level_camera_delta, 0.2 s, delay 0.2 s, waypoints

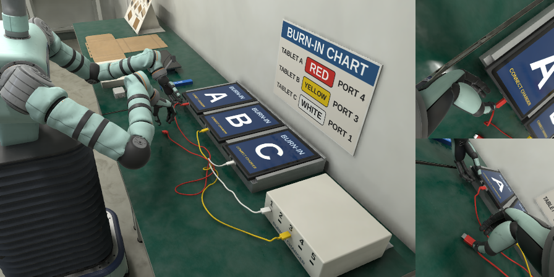R -160 665 1056, -2 100 -3, 80 4 60, 24, tips 13 22 104, 18 57 105, 3 58 105. L -116 665 1234, 62 22 -75, 2 -96 -27, 20, tips 12 -24 104, 18 -56 106, 3 -56 106. Base. Camera 720, 0 58 82, 100 0 0

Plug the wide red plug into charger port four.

R499513500494502498499t500500500i500500500m500500500 L478477520506500503501t500501500i500500500m500500500 B500501500
